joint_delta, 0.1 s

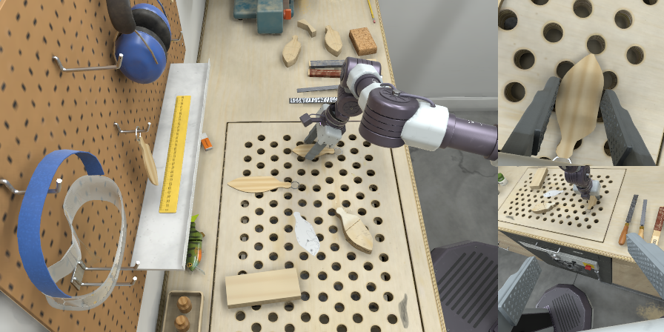R joints 106 54 -55 124 -66 29 -68, 425 -83 373, 21 76 -61, 96 -27 -2, 104. L joints 101 37 -119 88 -71 -16 7, 611 353 12, 30 31 -90, 72 -70 0, 48. Torso joints 711. Camera 61 1012 1086, 47 -37 -80, -68 -73 -5

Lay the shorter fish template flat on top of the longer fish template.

L520503507507479513501489
